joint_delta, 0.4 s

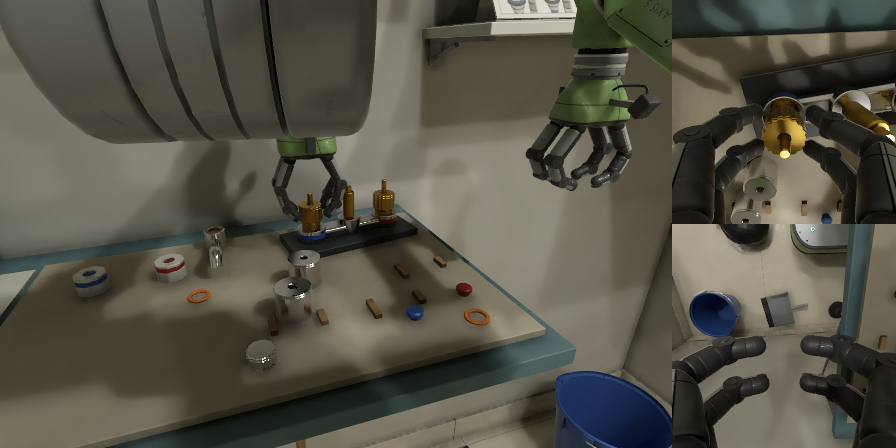R joints 13 -37 90 59 120 147 18, 425 -278 138, 0 0 -100, 0 100 0, 26, tips 19 -21 131, 18 21 131, -18 21 130, -18 -21 130. L joints -13 18 70 1 34 -107 136, 594 82 86, 0 0 -100, -1 -100 0, 36, tips 19 26 146, 18 -26 147, -18 -26 147, -18 27 147. Torso joints 788. Base. Camera -35 187 336, 89 -21 -41, -24 -97 -3

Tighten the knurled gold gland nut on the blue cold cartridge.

Rt500499500i500501500m500500500r500500500 L500499499502500500697501t499501499i500500500m500500499r500500500 B500500500
